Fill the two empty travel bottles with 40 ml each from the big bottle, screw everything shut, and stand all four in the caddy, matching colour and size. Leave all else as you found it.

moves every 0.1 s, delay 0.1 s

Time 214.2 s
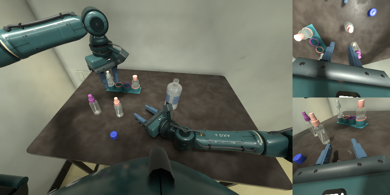C545 R494602335431521570571501570057e605578283 L465575344501600501431501428039e402532308 E505545

L508511481500502499500
L506511485500502499500
L505509489500502500500
L503505494
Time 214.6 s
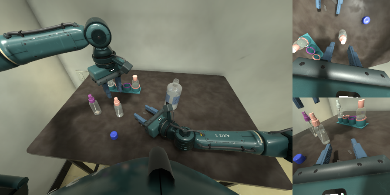C545 R494603335431521570572501570057e605578283 L469580336502600501428502431039e401533308 E505545

hold
hold
hold
hold
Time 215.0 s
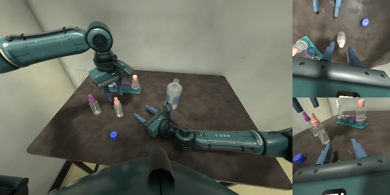C545 R494603335431521570572501570057e605578283 L470581335501600501427501431039e401534308 E505545

L500504500
L499509500
L499514500
L500516499
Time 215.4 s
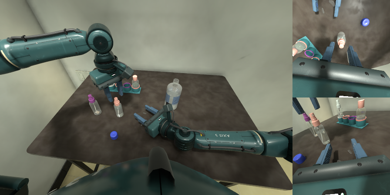C545 R494603335431521570572501570057e605578283 L469583335501600501427501431039e401535308 E505545

L500517499
L500517500
L499514501
L499510501
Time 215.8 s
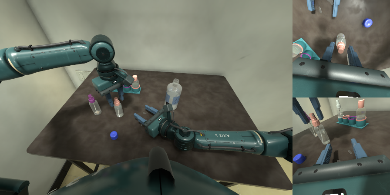C545 R494603335431521570572501570057e605578283 L469590335501600500427501431039e401538308 E505545

hold
L500502500
hold
L500500500500500500462
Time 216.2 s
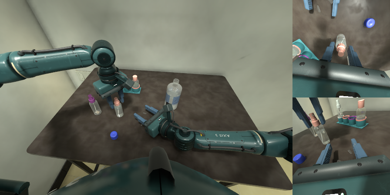C545 R494603335431521570572501570057e605578283 L469593335501600500427501431039e400539308 E505545

hold
hold
hold
hold
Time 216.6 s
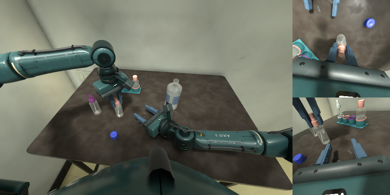C545 R494603335431521570572501570057e605578283 L469593335501600500427501431023e400539308 E505545

hold
hold
hold
hold
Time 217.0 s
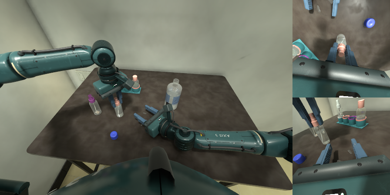C545 R494603335431521570572501570057e605578283 L469593335501600500427501431022e400539308 E505545

hold
L500495501
L500490501
L499487502
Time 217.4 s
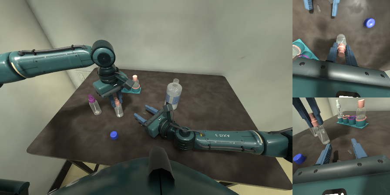C545 R494603335431521570572501570057e605578283 L469592335501600500427501431022e400539308 E505545

L499486503500499500500
L498485507500495500500
L498485510500490500500
L498485513500486500500
